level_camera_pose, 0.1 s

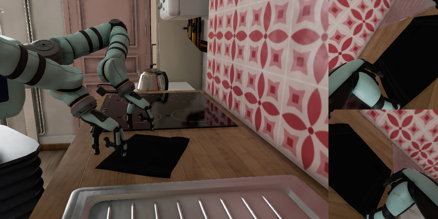R -137 285 632, 2 100 0, 95 -2 -30, 41, tips 12 3 104, 13 76 105, 5 37 62. L -75 285 826, 2 100 0, -95 2 31, 40, tips 13 -4 104, 13 -76 105, 5 -36 62. Camera 323, 0 27 96, 100 0 0
R466571408502600500595498470041t500500500i500500500m500500500 L481571456502600500405502531040t500500500i500500500m500500500

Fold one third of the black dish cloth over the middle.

R466571408502600500595498469041 L481571457501600500405501531040
